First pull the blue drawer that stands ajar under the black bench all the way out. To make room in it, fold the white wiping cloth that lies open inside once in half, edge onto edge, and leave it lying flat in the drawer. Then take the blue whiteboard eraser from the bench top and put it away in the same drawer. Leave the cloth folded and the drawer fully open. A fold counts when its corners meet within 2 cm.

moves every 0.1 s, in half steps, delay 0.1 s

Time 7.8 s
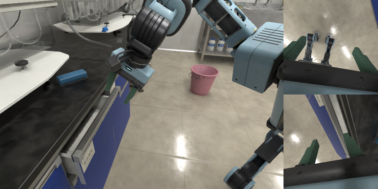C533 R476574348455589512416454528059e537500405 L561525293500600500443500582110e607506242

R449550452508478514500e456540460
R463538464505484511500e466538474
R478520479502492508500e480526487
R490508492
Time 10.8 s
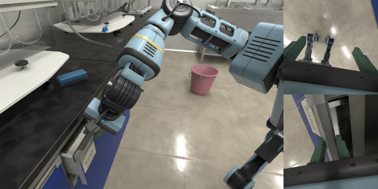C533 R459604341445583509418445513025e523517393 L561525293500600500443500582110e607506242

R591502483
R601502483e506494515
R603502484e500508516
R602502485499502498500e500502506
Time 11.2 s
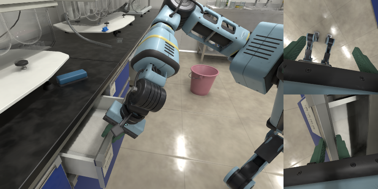C533 R478604338445583509418445513025e525515396 L561525293500600500443500582110e607506242

R602502485
R603504484e497502488
R603504484e491512490
R602504487e488518480
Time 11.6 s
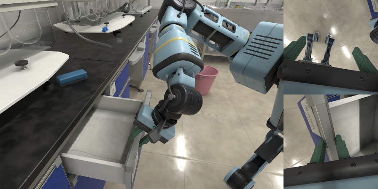C533 R500604334445583509418445513025e524516393 L561525293500600500443500582110e607506242

R600504487498500499500e487522475
R596504488e485528469
R584504489e483536469
R561504494e485536477
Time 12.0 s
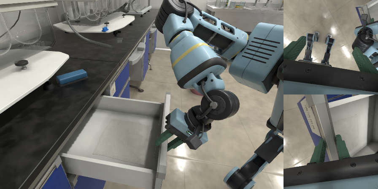C533 R520604331445583508418444513025e521521386 L561525293500600500443500582110e607506242

R541504497e490522486
R529504500e498508484
R527504501e498502486
R525504501e497508488
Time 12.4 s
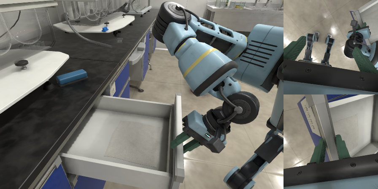C533 R528604329445583508418444513025e520523382 L561525293500600500443500582110e607506242

R523504502e495514491
R515504502e496514495
hold
R507504504
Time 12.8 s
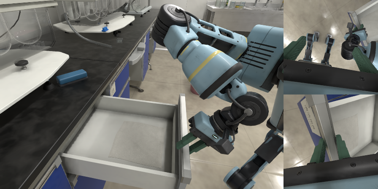C533 R531604329445583508418444513025e519525380 L561525293500600500443500582110e607506242

hold
R507504504499502498530
hold
R502500501499502498500
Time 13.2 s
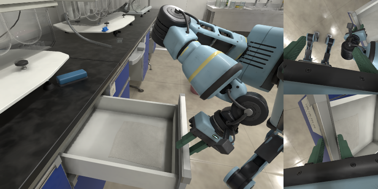C533 R532604329445583508418445513047e519525380 L561525293500600500443500582110e607506242

hold
R500496500
R502480499
R502460501
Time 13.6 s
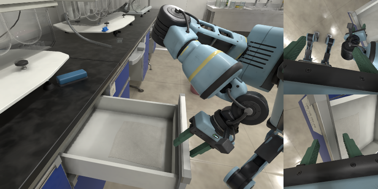C533 R532603329446584509417445513055e519524381 L561525293500600500443500582110e607506242

R502442506499504498500
R499434513497510497506
R495452514493520496500
R494476516490530492510e505500534
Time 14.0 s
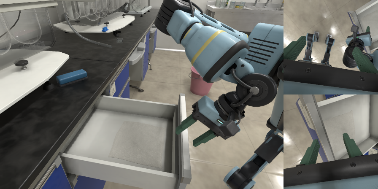C533 R532591331448585510418447521061e523517388 L562525293500600500443500582110e607506242

R490488517489534491500e501512535
R486492518489534491505
R485492521488536493500
R485494521488536493505
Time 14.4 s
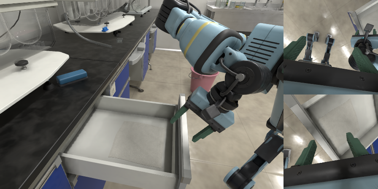C533 R529588335457589515423456547071e523519396 L561525293500600500443500582110e607506242

R483494521487534491500
R483494521489534491504
R485494521489534491500
R485494521489534491505
